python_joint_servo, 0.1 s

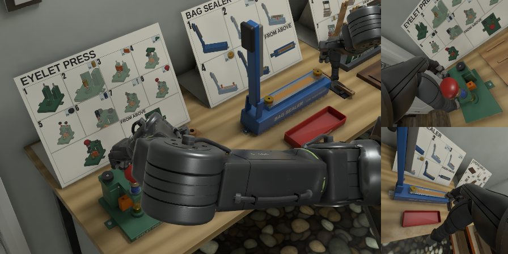R joints 118 6 -101 102 79 -81 98, 466 89 279, 0 0 -100, 100 0 0, 81, tips 13 -10 103, 18 89 104, 3 89 105, -11 90 102, -24 88 86. L joints 44 132 -75 129 56 -36 76, 270 556 165, 0 0 -100, -71 -70 0, 60, tips 13 -3 104, 20 -75 105, 5 -76 105, -8 -34 54, -18 -33 48. Torso joints 705. Base. Camera -425 475 939, 73 -5 -68, -5 -100 1
right.servo_j([2.059, 0.104, -1.754, 1.782, 1.373, -1.411, 1.710])
right.gripper.move(0.081)
right.move_thumb(0.013, -0.010, 0.103)
right.move_index(0.018, 0.089, 0.104)
right.move_middle(0.003, 0.089, 0.105)
right.move_ring(-0.011, 0.090, 0.102)
right.move_little(-0.024, 0.088, 0.086)
left.servo_j([0.763, 2.300, -1.301, 2.255, 0.978, -0.622, 1.322])
left.gripper.move(0.060)
left.move_thumb(0.013, -0.003, 0.104)
left.move_index(0.020, -0.075, 0.105)
left.move_middle(0.005, -0.076, 0.105)
left.move_ring(-0.008, -0.034, 0.054)
left.move_little(-0.018, -0.033, 0.048)
torso.move(0.705)
base.move(0.000, 0.000, 0.000)

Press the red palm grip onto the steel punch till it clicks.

left.move_middle(0.006, -0.076, 0.105)
left.move_ring(-0.008, -0.034, 0.055)
left.move_little(-0.018, -0.033, 0.049)
